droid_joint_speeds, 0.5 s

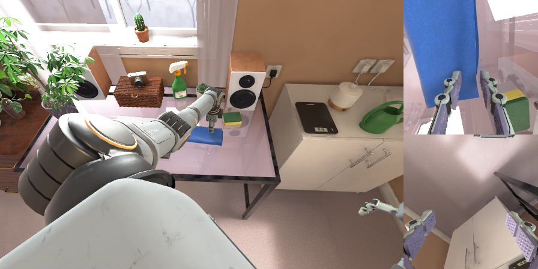R joints 25 0 90 0 -115 0, 532 -216 1015, 0 0 -100, 0 100 0, 106. L joints 33 23 36 18 -68 -71, 542 456 826, 7 5 -100, 79 61 8, 31. Torso joints 868. Camera 105 54 1592, 39 43 -82, 73 -68 0

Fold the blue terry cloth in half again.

[0.00, 0.00, 0.00, 0.00, 0.00, 0.00, 0.00, -0.17, -0.01, 0.47, -0.07, -0.28, 1.06, 0.59, 0.000]
